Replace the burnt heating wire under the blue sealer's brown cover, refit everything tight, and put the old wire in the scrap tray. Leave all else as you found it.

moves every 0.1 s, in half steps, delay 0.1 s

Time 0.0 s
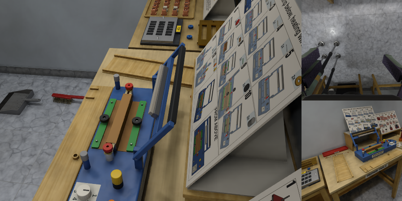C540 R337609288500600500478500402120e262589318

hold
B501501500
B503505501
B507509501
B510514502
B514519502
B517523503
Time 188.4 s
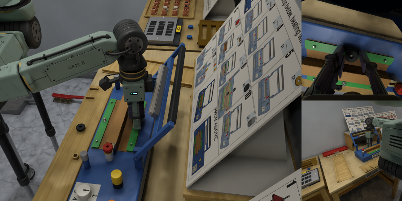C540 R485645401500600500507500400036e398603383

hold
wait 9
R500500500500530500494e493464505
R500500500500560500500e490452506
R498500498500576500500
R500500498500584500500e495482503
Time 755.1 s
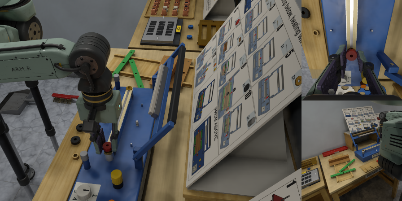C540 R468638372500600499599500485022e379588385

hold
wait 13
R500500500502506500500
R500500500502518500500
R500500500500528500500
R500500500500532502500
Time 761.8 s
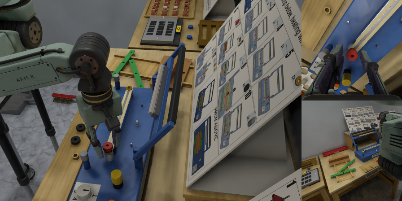C540 R468638372500600500584500555036e381600382

R500500500500454502500
R500500502500478502500
hold
R500500500
hold
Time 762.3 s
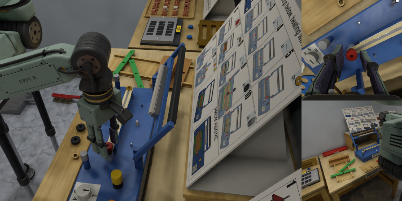C540 R468638372499600499562501579036e383602382

hold
hold
hold
R498500500500500500464
hold
R500500500
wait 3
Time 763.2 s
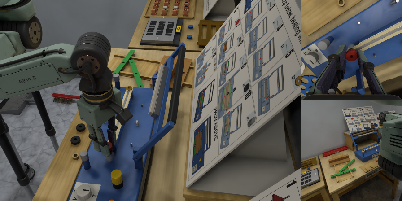C540 R468638372499600499562501579023e382602382

hold
hold
hold
hold
hold
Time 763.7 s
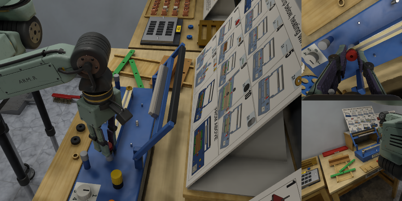C540 R468638372499600499562501578022e382602382

hold
R500500500
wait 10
R500500500500516500500
R500500500500546500500
R500500500500566500500
R500500500500574500500
R500500500500572500500
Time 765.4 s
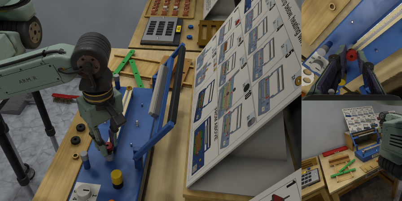C540 R468638372499600500582501557022e383602382

R500500500498572500500
R500500500498574500500
R500500498500574500500
R500500498500574500500
R500500498500572500500
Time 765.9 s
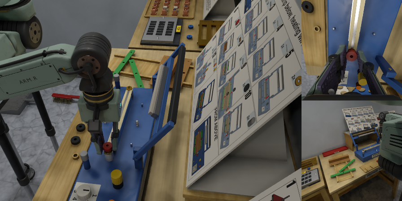C540 R468638372499600500600501490022e383603382

R500500500500574500500
R500500500498574500500
R500500500498574500500
R500500500498574500500
R500500500500572500500
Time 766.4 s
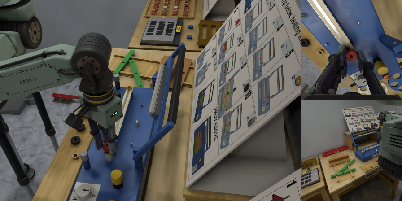C540 R468638372499600500570501428022e383603382

R500500500500554500500
R500500500498526500500
hold
hold
R500500500500500500515
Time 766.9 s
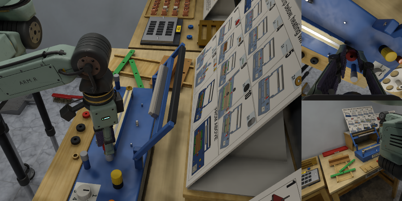C540 R468638372499600500537501407022e383603382

R500500500500500500513
hold
hold
hold
hold
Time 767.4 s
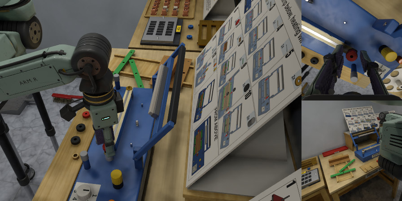C540 R468638372499600500537501407036e383603382

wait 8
R500500500500486500500
R500500500500462500500
R500500500500444500500
R500500500500438500500
R498500500500438500500
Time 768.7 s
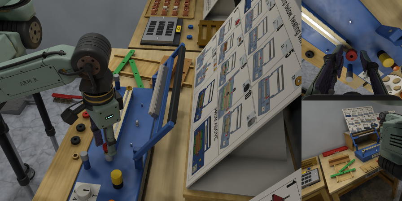C540 R468638372499600500558501419035e383604382

R500500500500440500500
R500500500500438500500
R500500500500440500500
R500500500500440500500
R500500502500452500500
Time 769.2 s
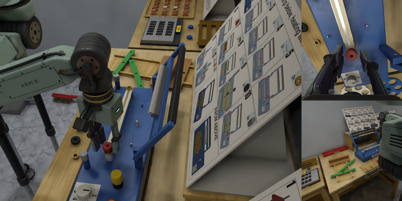C540 R468638372499600500593501464036e384607382

R500502502500478500500
R498500500
hold
hold
R502500500
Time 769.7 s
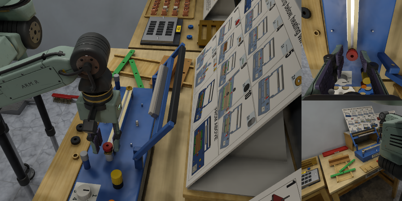C540 R468638372499600500599501485036e384608382

hold
hold
hold
R500500500500500500464
hold
hold
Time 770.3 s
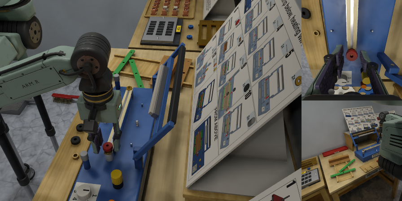C540 R468638372499600499599501485032e384608382

hold
hold
hold
hold
hold
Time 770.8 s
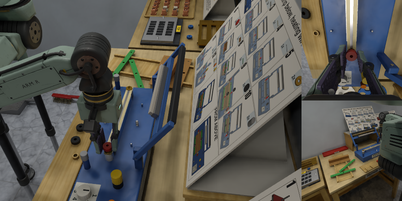C540 R468638372499600499599501485023e384608382

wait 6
R500500498
hold
hold
R500500500
hold
hold
hold
hold
hold
R500500500500514500500
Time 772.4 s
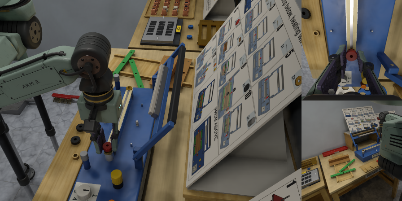C540 R468638372499600500599501485022e384608382

R500500500500538500500
R500500500500554500500
R500500500500560500500
R500500500500562500500
R500500500500562500500
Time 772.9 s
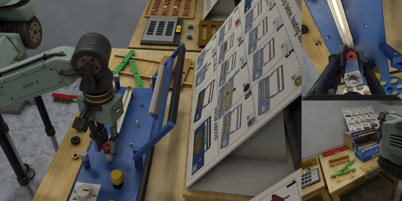C540 R468638372499600500587501451022e385608382

R500500500500560500500
R500500500500560500500
R500500500500560500500
R500500500500548500500
R500500500500522500500
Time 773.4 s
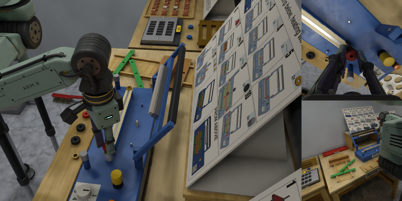C540 R468638372499600501546501411022e385609381

hold
hold
R500500500500500500514
R500500500500500500513
hold
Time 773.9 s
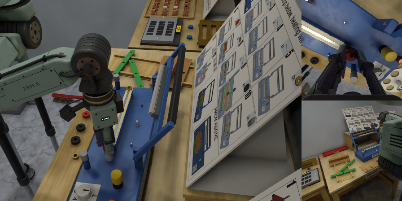C540 R468638372499600501537501407023e385610381

hold
hold
hold
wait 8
R500500500500486500500
R500500500500462500500
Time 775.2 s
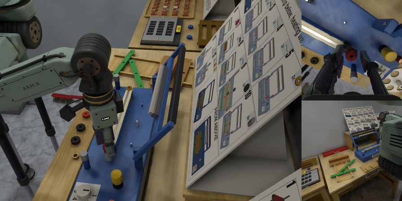C540 R468638372499600501537501407036e385610381

R500500500500444500500
R500500500500440500500
R500500502500438500500
R500500502500438500500
R498500500500440500500
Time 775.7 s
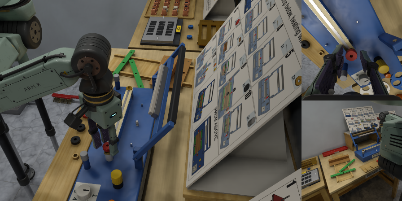C540 R468638372499600500576501435035e386611381

R498500500500440500500
R500500500500440500500
R500500500500438500500
R500500500500440500500
R500500500500440500500
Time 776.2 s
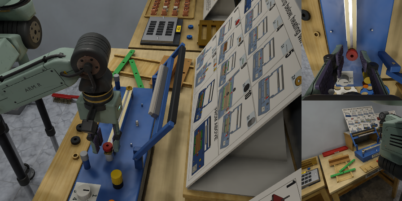C540 R468638372499600500599501487035e386613381

R500500500500438502500
R500500500500440502500
R500500500500440500500
R500500500500440500500
R500500500500438500500
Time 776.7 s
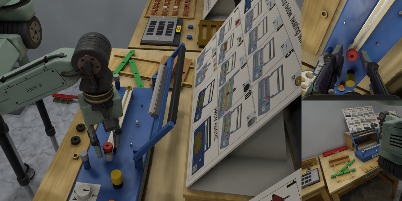C540 R468638372499600499590502543035e387614381

R502500500500438500500
R500500500500454500500
R500500500500478500500
hold
hold
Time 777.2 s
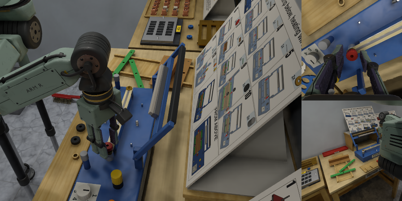C540 R468638372499600498562502578035e387615381

hold
hold
hold
hold
R500500500500500500464
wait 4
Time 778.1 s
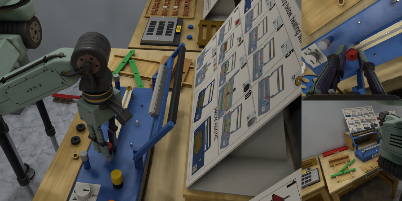C540 R468638372499600498562502578023e387615381

hold
hold
hold
hold
hold
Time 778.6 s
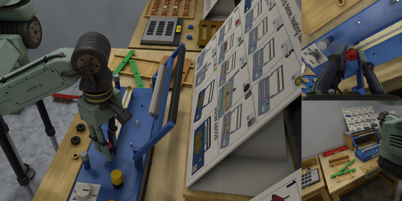C540 R468638372499600498563502578022e387615381

R500500500
hold
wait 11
R500500500502516500500
R500500500500546500500
R500500500500566498500
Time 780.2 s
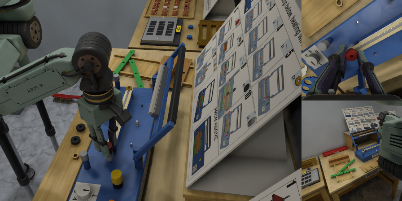C540 R468638372499600499570502572022e387615381

R500500500500574498500
R500500500500572500500
R500500500500574500500
R500500500500572500500
R500500498500572500500
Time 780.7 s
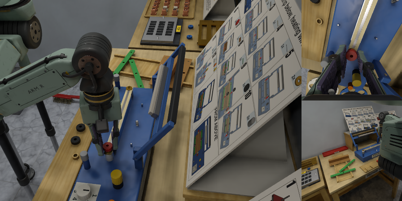C540 R468638372499600499599502511022e388616381

R500500500500574500500
R500500500500574500500
R500500500500572500500
R500500500498572500500
R500500500498574500500
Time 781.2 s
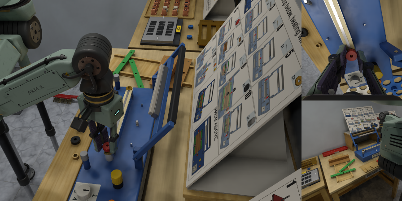C540 R468638372498600500583502445022e388615381

R500500500500574500500
R500500500500574498500
R500500500500556500500
R500500500500528500500
hold
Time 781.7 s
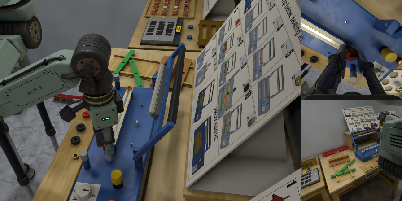C540 R468638372499600501537501407022e388616381

hold
R500500500500500500515
R500500500500500500513
hold
hold
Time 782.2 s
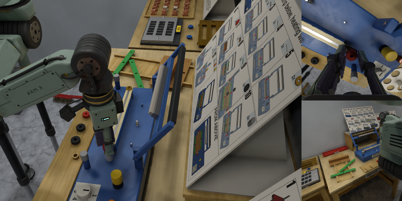C540 R468638372499600501536501407030e388616381

hold
hold
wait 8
R500500500500486500500
R500500500500462500500
R500500500500446500500
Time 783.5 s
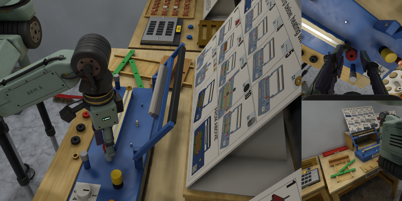C540 R468638372499600501544501410036e388616381

R500500500500438500500
R500500502500438500500
R500500502500438500500
R500500500500440500500
R500500500500440500500
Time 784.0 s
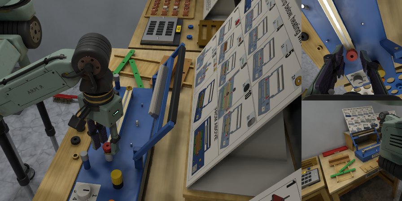C540 R468638372499600500586501449036e388616381

R500500500500440500500
R498500500500454500500
R498500500500480500500
hold
R500500498500500500500
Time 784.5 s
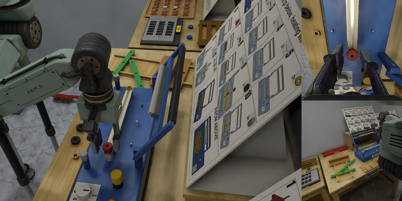C540 R468638372499600499599501485036e388616381

hold
R502500500
hold
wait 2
R500500500500500500464
hold
